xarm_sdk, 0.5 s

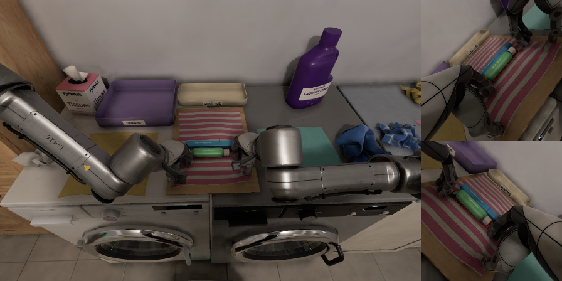R 485 -94 40, -1 0 -100, 97 24 -1, 42, tips 14 22 134, 25 80 136, 6 80 135, -11 81 132. L 465 90 29, 0 0 -100, -95 31 0, 62, tips 12 -12 134, 25 -90 135, 7 -90 136, -11 -90 131. Base. Head 0 49. Camera 134 0 553, 66 0 -75, 0 -100 0
right.set_servo_cartesian([485.0, -93.7, 39.7, -179.4, -0.2, 104.2])
right.set_gripper_position(346)
right.move_thumb(13.8, 21.8, 134.3)
right.move_index(24.9, 80.1, 135.7)
right.move_middle(6.5, 80.3, 135.1)
right.move_ring(-11.4, 80.7, 131.5)
left.set_servo_cartesian([465.3, 90.2, 29.3, 179.9, -0.2, -108.3])
left.set_gripper_position(505)
left.move_thumb(12.3, -12.1, 134.1)
left.move_index(24.8, -89.8, 135.3)
left.move_middle(6.8, -89.9, 135.6)
left.move_ring(-11.0, -90.3, 131.2)
base.move(0.0, 0.0, 0.0)
head.move(0.0, 48.8)

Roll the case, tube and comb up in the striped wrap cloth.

right.set_servo_cartesian([488.0, -97.2, 38.1, -179.7, -0.1, 97.3])
right.set_gripper_position(469)
right.move_thumb(12.4, 13.2, 134.3)
right.move_index(24.9, 88.8, 135.7)
right.move_middle(6.5, 89.1, 135.2)
right.move_ring(-11.4, 89.3, 131.5)
left.set_servo_cartesian([467.0, 95.0, 28.9, 179.5, 0.1, -99.1])
left.set_gripper_position(516)
left.move_thumb(12.3, -11.1, 134.1)
left.move_index(24.8, -90.2, 135.3)
left.move_middle(6.8, -90.4, 135.4)
left.move_ring(-11.0, -91.3, 131.2)
